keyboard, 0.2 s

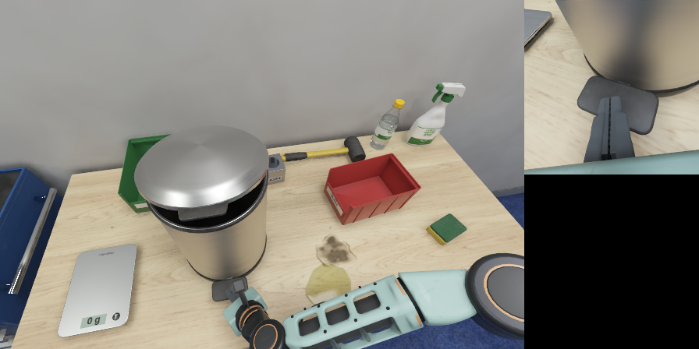R -91 708 160, -50 62 60, 76 0 64, 0. Camera 749, 0 80 60, 100 0 0

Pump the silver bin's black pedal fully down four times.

> d1 r3
